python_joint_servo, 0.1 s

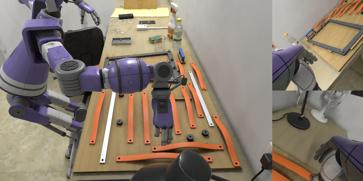R joints 117 82 -86 76 53 -97 100, 411 -665 908, 0 0 -100, -33 -95 0, 35, tips 15 22 124, 24 72 125, 7 72 125, -10 40 66. L joints 99 125 -62 135 122 -53 -28, 303 357 986, 0 0 -100, -82 57 0, 96, tips 15 12 123, 21 -106 124, 4 -106 125, -13 -107 122. Torso joints 349. Base. Camera 182 -1101 1479, 23 76 -61, 95 -31 -3
right.servo_j([2.045, 1.440, -1.503, 1.319, 0.932, -1.687, 1.747])
right.gripper.move(0.035)
right.move_thumb(0.015, 0.022, 0.124)
right.move_index(0.024, 0.072, 0.125)
right.move_middle(0.007, 0.072, 0.125)
right.move_ring(-0.010, 0.040, 0.066)
left.servo_j([1.735, 2.188, -1.086, 2.353, 2.129, -0.931, -0.494])
left.gripper.move(0.096)
left.move_thumb(0.015, 0.012, 0.123)
left.move_index(0.021, -0.106, 0.124)
left.move_middle(0.004, -0.106, 0.125)
left.move_ring(-0.013, -0.107, 0.122)
torso.move(0.349)
base.move(0.000, 0.000, 0.000)

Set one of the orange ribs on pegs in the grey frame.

right.servo_j([1.957, 1.425, -1.529, 1.266, 0.951, -1.569, 1.783])
right.gripper.move(0.034)
right.move_ring(-0.010, 0.040, 0.067)
